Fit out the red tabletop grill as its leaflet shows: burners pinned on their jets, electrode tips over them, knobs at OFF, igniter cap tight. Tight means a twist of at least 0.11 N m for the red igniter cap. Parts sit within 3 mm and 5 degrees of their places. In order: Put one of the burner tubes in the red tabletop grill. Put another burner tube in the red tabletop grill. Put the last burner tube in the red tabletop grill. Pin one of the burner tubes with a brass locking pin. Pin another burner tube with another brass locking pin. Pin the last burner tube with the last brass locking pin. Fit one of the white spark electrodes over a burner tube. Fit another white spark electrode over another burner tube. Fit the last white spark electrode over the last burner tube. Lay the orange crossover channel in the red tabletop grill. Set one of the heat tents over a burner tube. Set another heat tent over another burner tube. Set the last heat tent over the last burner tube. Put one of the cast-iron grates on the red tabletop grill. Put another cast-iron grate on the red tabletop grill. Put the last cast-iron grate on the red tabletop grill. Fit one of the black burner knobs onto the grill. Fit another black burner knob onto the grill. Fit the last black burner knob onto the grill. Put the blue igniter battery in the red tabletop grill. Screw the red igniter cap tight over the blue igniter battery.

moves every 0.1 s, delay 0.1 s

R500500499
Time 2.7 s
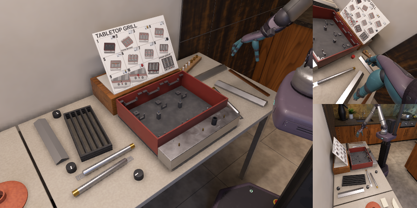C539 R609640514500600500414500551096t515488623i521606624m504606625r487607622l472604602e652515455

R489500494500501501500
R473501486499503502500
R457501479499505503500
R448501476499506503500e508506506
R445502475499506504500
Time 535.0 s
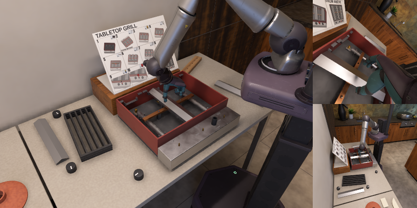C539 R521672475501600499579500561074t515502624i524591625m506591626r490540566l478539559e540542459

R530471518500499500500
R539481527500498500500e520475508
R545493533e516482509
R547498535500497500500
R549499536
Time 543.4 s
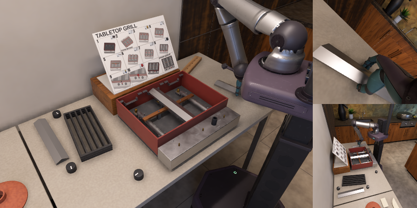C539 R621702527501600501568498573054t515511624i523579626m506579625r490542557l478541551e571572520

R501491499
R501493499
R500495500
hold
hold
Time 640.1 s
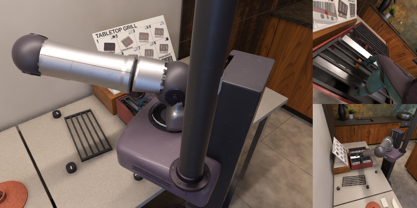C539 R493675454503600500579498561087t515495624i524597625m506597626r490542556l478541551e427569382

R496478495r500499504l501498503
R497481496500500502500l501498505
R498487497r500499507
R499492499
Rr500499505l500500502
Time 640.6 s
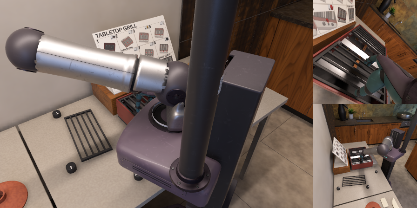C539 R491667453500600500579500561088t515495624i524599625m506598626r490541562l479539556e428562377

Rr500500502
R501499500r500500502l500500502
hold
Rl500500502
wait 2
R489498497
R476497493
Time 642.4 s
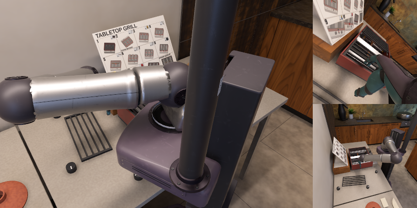C539 R459666446500600500581500558088t515495624i524599625m506598626r490540566l478539559e430578348

R452515498500504500500
R457522501500503500500
R462528505500503500500
R464531506500503500500e495529516
R464532507500504500500e496530517
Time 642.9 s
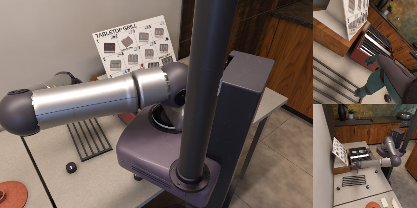C539 R438674446501600500584499554088t515495624i524599625m506598626r490540566l478539559e429588350

R464532506500504500500
R464531507500503500500
R467533506500503500500
R475532504
R485530500
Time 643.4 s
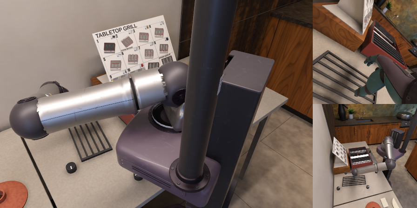C539 R423687449502600500587498549088t515495624i524599625m506598626r490540566l478539559e428599358

R493525498
R497519497
R499512498
R500507499
hold
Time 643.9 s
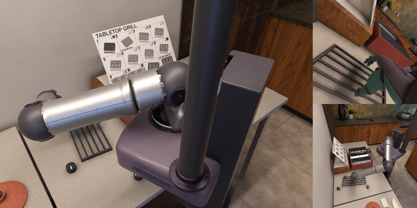C539 R420696448502600500587498549088t515495624i524599625m506598626r490540566l478539559e428604360

hold
hold
hold
R500503500
R499507500e502509501
R499511500
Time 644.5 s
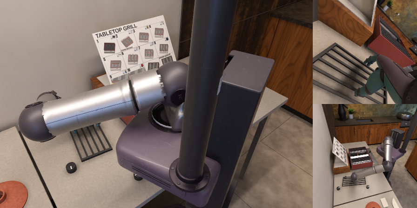C539 R420697448502600500587498549088t515495624i524599625m506598626r490540566l478539559e428604361

R499511500
R499510500
R500508500
R501507500
R501507499
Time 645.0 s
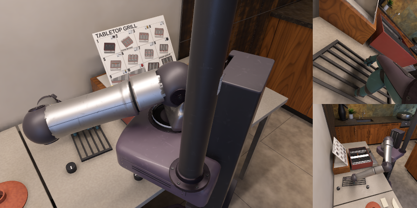C539 R419701448502600500587498549088t515495624i524599625m506598626r490540566l478539559e429608362

R502507499
R502506500
R502505500
R501504501
R501503500
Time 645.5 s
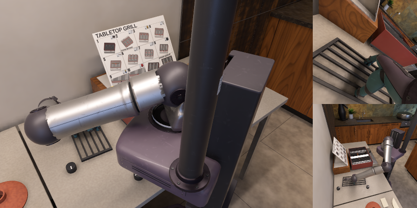C539 R419704448502600500587498549088t515495624i524599625m506598626r490540566l478539559e429609362

hold
Rm500501500
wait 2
R501502500t500512500i500487500m500488500
R501501500t500505500i500494500m500495500
Rt500506500i500498500
Rt500509501i500496501m500497500
Rt501525501i499487501m500489500r500500497l501500498
Rt502540498i499479501m500481499
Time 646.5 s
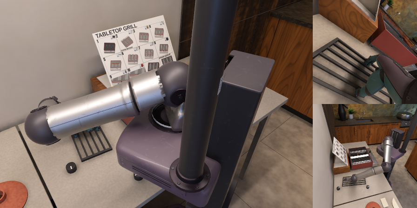C539 R419704448502600500587498549083t515497624i524595625m506595625r490540566l478539559e429609362

Rt503544496i499476500m500478498r500500497l501501497
Rt503544495r500500497
Rr500500497l501500498
Rl500500498
Rr500500497l500500498
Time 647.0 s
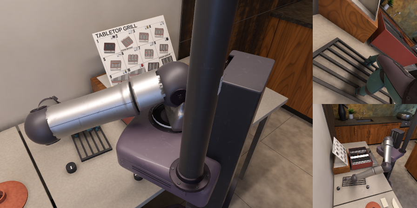C539 R419704448501600500587499549079t515500625i524594625m506594625r490540561l479540555e429609362

hold
Ri498476499r500501497l500501498
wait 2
R501500500r500501498l500501498
R501499500
R501497500501500500500
R501495500
R501494500r500502499
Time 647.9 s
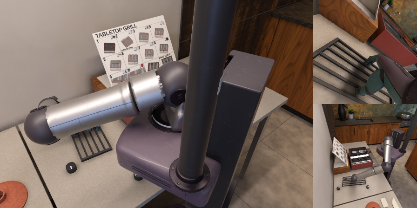C539 R419704448501600500587499549079t515500625i524594625m506594625r490542556l478542551e429609362

R501493500
R501491500
R502489500
R502488500
R502488500
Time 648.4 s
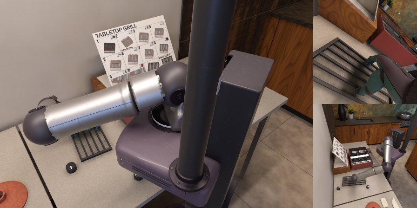C539 R419702448502600501587498549079t515500625i524594625m506594626r490543556l478542551e429608361

R501485501
R500486501
hold
hold
hold
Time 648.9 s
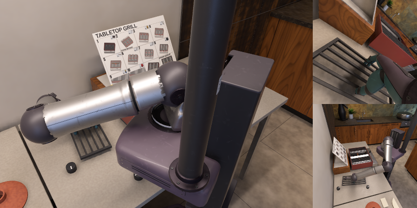C539 R419699448502600501587498549079t515500625i524594625m506594626r490543556l478542551e429606360

hold
hold
R502491501
R502486500
R504482497
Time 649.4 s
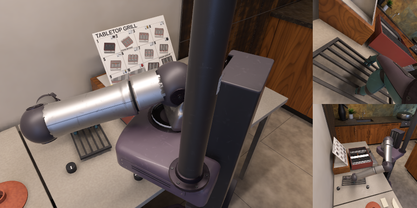C539 R419698448502600501587498549079t515500625i524594625m506594626r490543556l478542551e429606360

R505480493
R507479491e501492487
R507479491e501491486
R507478490e501490487
R507478490
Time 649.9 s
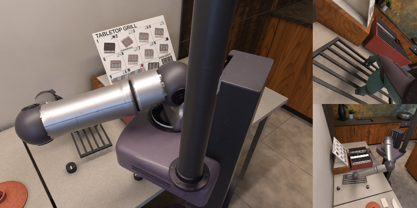C539 R421692445501600501587498549079t515500625i524594625m506594626r490543556l478542551e429602356

R507477490
R508478490
R511478490
R514479489500499500500
R517479489500498500500
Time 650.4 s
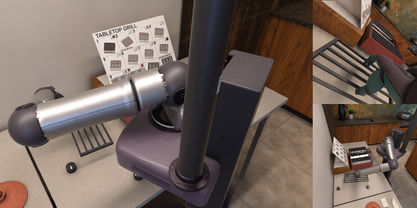C539 R424685441501600501587498549079t515500625i524594625m506594626r490543556l478542551e429597350

R518480489
R518480489500498500500
R517480489
R517479489500498500500
R517479488
